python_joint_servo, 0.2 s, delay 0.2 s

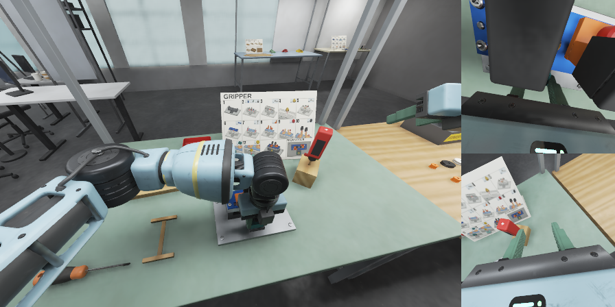R joints 143 79 -91 118 -107 79 -132, 523 -422 313, 71 -11 -70, -15 -99 0, 54. L joints 109 2 -92 94 84 -88 103, 406 -77 44, 0 0 -100, 18 -98 0, 39. Torso joints 420. Base. Head 0 40. Camera 192 0 487, 76 0 -64, 0 -100 0
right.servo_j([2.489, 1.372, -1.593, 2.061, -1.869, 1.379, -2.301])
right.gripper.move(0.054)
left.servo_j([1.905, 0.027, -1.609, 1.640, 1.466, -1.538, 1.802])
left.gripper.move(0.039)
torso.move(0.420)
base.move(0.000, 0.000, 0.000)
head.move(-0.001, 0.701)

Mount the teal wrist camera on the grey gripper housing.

left.servo_j([1.897, 0.022, -1.612, 1.628, 1.467, -1.535, 1.793])
left.gripper.move(0.029)
head.move(0.001, 0.702)
